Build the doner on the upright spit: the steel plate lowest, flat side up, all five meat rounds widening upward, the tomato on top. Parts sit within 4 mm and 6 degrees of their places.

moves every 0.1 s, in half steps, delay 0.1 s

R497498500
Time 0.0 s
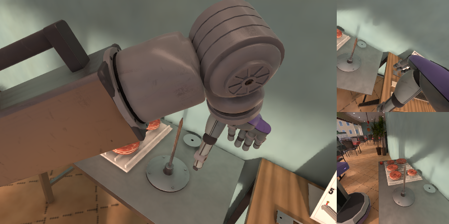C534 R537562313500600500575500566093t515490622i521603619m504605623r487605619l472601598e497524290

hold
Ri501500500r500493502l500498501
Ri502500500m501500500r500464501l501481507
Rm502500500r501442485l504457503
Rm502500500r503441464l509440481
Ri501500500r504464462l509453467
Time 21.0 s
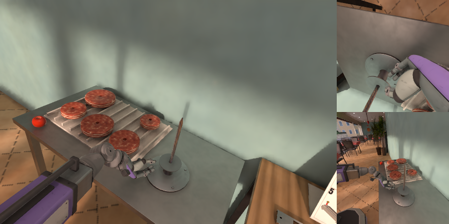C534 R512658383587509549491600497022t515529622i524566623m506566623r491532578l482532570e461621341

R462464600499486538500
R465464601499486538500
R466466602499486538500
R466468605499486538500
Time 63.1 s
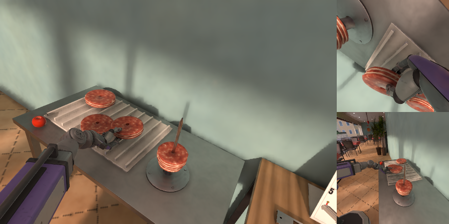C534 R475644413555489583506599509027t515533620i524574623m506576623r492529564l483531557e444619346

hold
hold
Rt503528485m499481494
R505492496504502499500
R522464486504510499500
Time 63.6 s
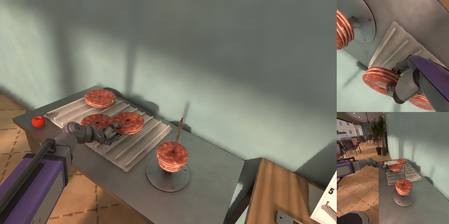C534 R475643413555489583506599509027t515533620i524574623m506576623r492529564l483531557e443618346

R542430476504520499500
R553402468503528500500
R552396469504530502500
R549392469506532501500
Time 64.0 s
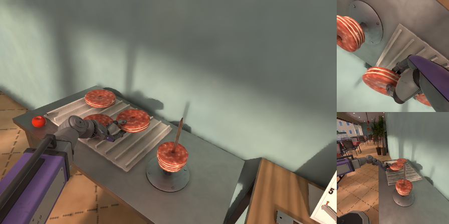C534 R483630408565489575507599509027t515533620i524574623m506576623r492529564l483531557e446606346

R549394471506532501500
R551394467507534500500
R555396467506534501500t504528484
R561402462506536501500
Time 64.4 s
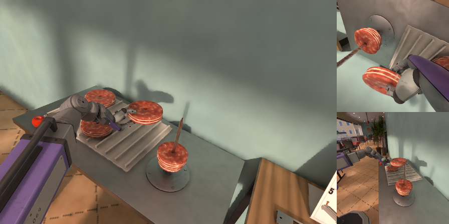C534 R493611403579489560507599510027t515533620i524574623m506576623r492529564l483531557e449591348

R569408461506538501500
R581426458506540498500
R592444456506540498500
R599470456504536499500
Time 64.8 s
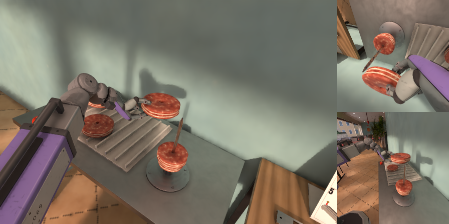C534 R506596395591489539508599510027t515533619i524574623m506576622r492529564l483531557e457579351

R595488460504530499500
R563498471504520499500
hold
hold
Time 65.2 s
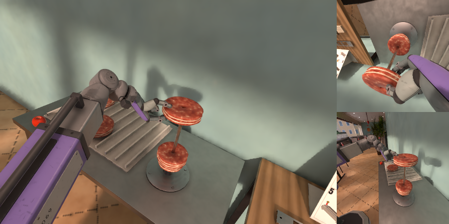C534 R521594388597489523508599511027t515533619i524574623m506576623r492529564l483531557e466578353

R499496498t505529484
R500496497500500497500
R500502497499500496500
R497512500498500494500
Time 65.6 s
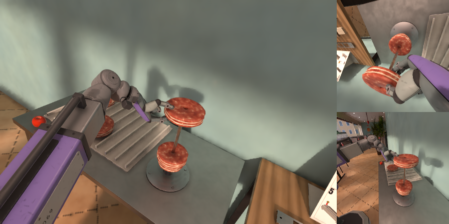C534 R521594388597489523509599511027t516533619i524574623m506576622r492529564l483531557e466578353

R496520501497500492500
R497522500
R500524497
R502526496
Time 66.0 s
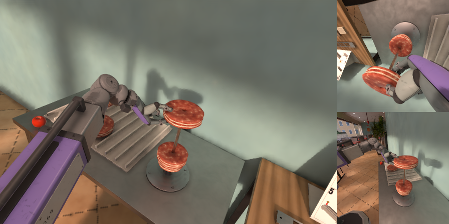C534 R521599388596487523512599509027t516533619i524574623m506576622r492529564l483531557e465583353

R502528496
R500528497
R500524497
hold
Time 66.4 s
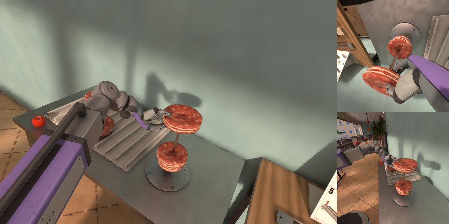C534 R521605388596486523512599509027t516533619i524575623m506576622r492529564l483531557e465588353

hold
hold
hold
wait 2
R500494497
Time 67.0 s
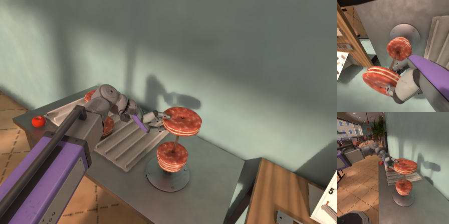C534 R521606388596487523512599509027t516533619i524575623m506576622r492529564l483531557e465588353

hold
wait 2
R500500497500500500500t502516493i499490499m500490498r500500499
R500504497t499500500i500499500m500499500r500499500
R500508497t500499500i500501500m500501500r499500500
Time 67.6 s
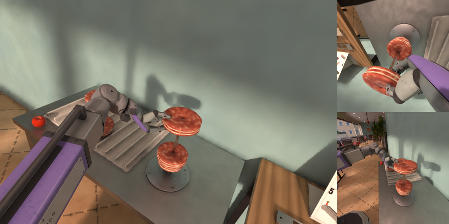C534 R521606388597487523511599509028t516533620i524575623m506576623r492529564l483531557e465588353

R500510497r500500499
R500514497t501500499i499500500m500500499r500500499
R502522499498500501500i499500500
R503540500496500511500t500495500i500503500m500503500r500500501l500500501
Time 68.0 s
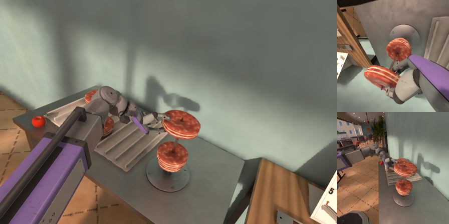C534 R521608388596487523511599509032t516531620i523578623m506579622r492528564l483531557e465591353

R507558502491500522500t499490501i500503499m500505500r500500504l500500502
R508568504489500528500t499489502r499502509l500500509
R508572504487500532500i500499500m500502501r499501506l500500506
R507570500487500530500t500496501r499502506l500500505
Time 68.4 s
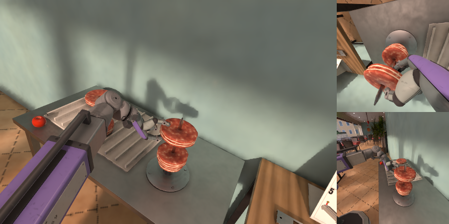C534 R522620389597501523498600503048t515521621i523584622m506585622r492529571l483531562e469594356

R506570498487500527500t500498501i501495501r500502504l500500502
R503562498493500518500m500498499r500501503l500501502
R502550499497500510500i500494500m500497499r500501503l500502506
R500528497m500497500
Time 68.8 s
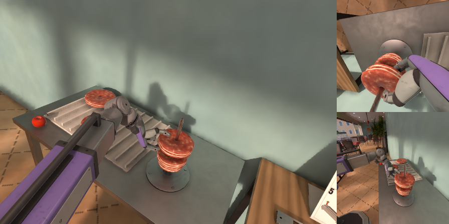C534 R523633390596516523484599496050t515518622i524582623m506584623r492531576l483531566e473600358

Rm500497501l500501502
Ri500496500m500497500l500500502
Rm500498500
Ri499496500
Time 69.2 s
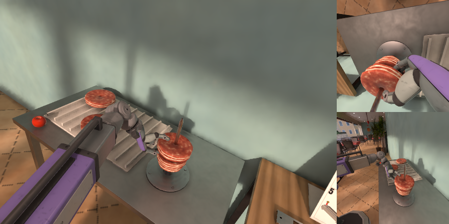C534 R523636389596517523483599496047t515518622i524580623m506580623r492532578l482532570e473601358

hold
R492498496
R484500495
R477504492
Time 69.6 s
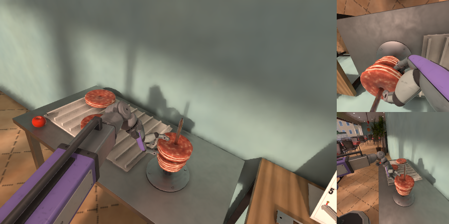C534 R521637389596517523484599496046t515518622i523580623m506580623r492532578l482532570e472601358

R476508491
R480512493
R484514495
R482516493
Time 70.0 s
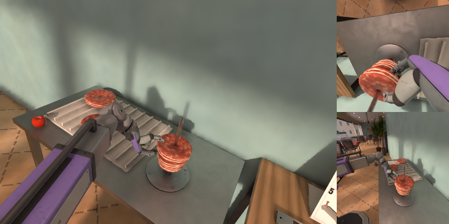C534 R518639388596517523484599496045t515518622i523578623m506579623r492532578l482532570e469603357

R476516491i501500500m500501500
R459510485
R441496484i500500499
R420496500503494508500i500501500m500499500
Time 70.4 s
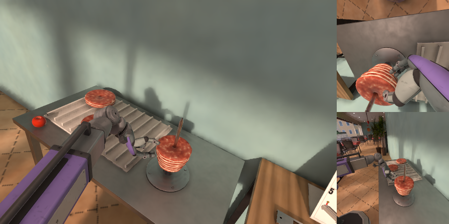C534 R511641386596517523484599496045t515518622i524578623m506580623r492532578l482532570e463605355

R403504524506484515500m500498500
R396514548511476522500i500499501
R391518558513474525500i500498500m500498500
R391518558515474526500m500499500
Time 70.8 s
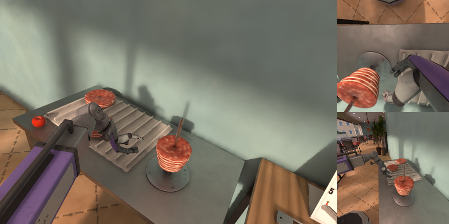C534 R492643394590526535473596499044t515518622i524578623m506578623r492532578l482532570e452604354

R390516557515472526500
R391516554513472525500
R387518556513472525500
R389520555515472526500
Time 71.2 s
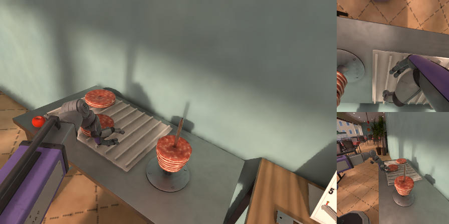C534 R473646403580534550460592501044t515518622i524577623m506577623r492532578l482532570e445603355

R392520556513472528500
R395520553513472528500
R396520555515472526500
R398516554513472525500
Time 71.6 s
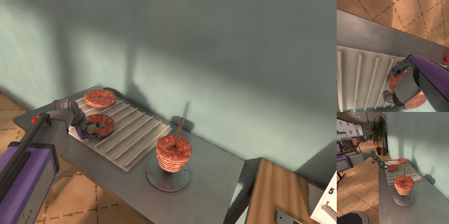C534 R450651415562542567444583500044t515518622i524577623m506577623r492532578l482532570e435606359

R403512554513474525500
R428508541509480518500
R464504522
hold
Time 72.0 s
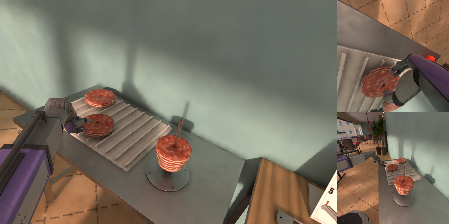C534 R435653423548544576435576497044t515518622i524577623m506577623r492532578l482532570e430608363

hold
R502498499
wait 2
R501500502
hold
